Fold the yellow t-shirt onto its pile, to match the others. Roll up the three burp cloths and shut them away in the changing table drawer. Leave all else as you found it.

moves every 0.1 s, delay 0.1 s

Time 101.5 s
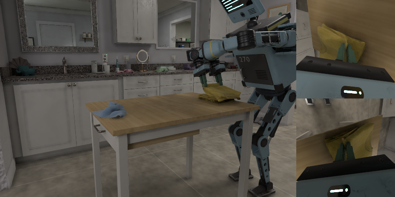C511 R623544588518592467544462419008e593489681 L592544571519592466456538581008e636475538

R495509509498500499500 L496509510498500499500
R495509509498500499500 L496509509498500499500
R496508508498500499500 L496508508498500499500
R495508508498500499500 L496508507498500499500
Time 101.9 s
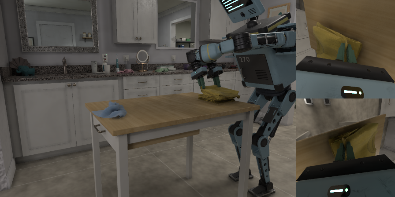C511 R621548592520591464544459420008e594492687 L590548575520591464456542580008e635478545

R496508507498500499500 L496507507498500500500
R497507506498500499500 L496507506498501500500
R497506506 L497506505498501499500
R498505505499500499500 L498505504
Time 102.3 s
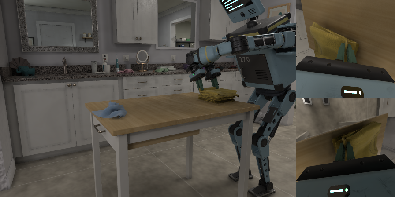C511 R619551594521590461543456421008e595494692 L589551577521590461457544579008e634481551

R499504503 L498503503
R499503502 L499502502499500500500
R499501501
hold
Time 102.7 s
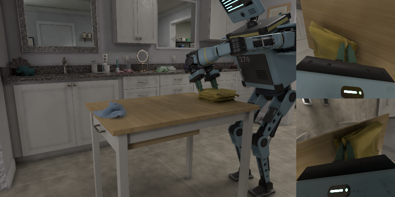C511 R619552595522589461543455422008e596495693 L588552578522589460457546578008e634481553

hold
R500500500500500500506 L499500501501500500506
R499500501499500500520 L499500501501500500520
R499500502 L499499502
R499499502500500500500 L499499502
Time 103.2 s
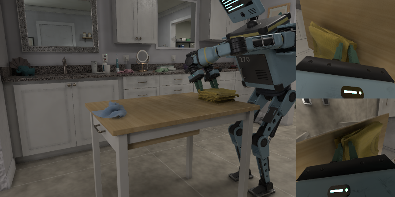C511 R618552596522589460543455422028e596495694 L588552578522589461457545578028e634481554

R499497502 L498497503
R498495503 L498495505
R498492505e499491505 L497492507
R497490506 L496490508
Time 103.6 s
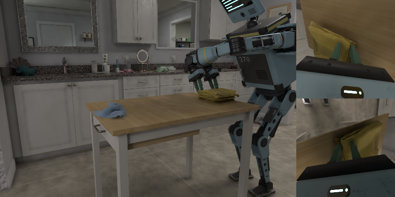C511 R618550597522589460543455422028e596493695 L587550580522589461457545579028e633480556

R497488507500500500504 L496488508
R497487507 L497488508499500500505
R496485507 L497486505
R496485507 L497486504500500500500
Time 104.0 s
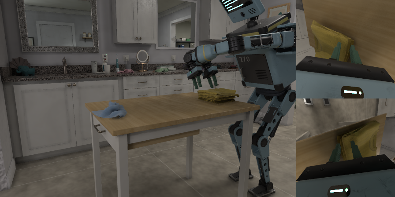C511 R616545600522589460543455422032e595490699 L585545584522589460457546578033e633478560

R498485508502500501500 L498485502502500500500
R498484509504500502506 L498484500504500502505
R498482510506500503500 L497482499506500504500
R499481511509500504504 L497480500509500504504
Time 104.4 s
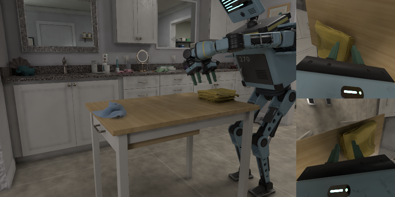C511 R615538604520591464544459420038e595484700 L584538584520591464456541580038e633473556

R500480512511500505500 L496480500511500505500
R499480512512500506504 L496480499512500506504
R499481512512500507500 L496481500512500506500
R500483512512500506504e496476487 L496483500511500506504
